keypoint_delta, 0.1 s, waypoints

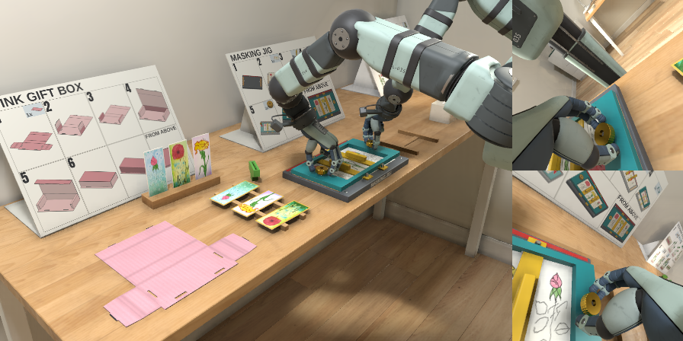R 321 484 1204, 0 100 0, -13 0 99, 33, tips 13 16 104, 21 62 105, 5 61 105, -8 36 48. L 159 484 1032, 0 100 0, -92 0 38, 33, tips 14 -17 104, 20 -62 105, 5 -62 105, -8 -35 48. Base. Camera 531, 0 43 90, 100 0 0

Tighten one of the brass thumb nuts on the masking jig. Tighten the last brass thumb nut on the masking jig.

R502500501532500511464500487t499498500i499501500m500502500r500499506 L501499500493500465506500536t500502500i500499500m500498500r500501505 B500500500
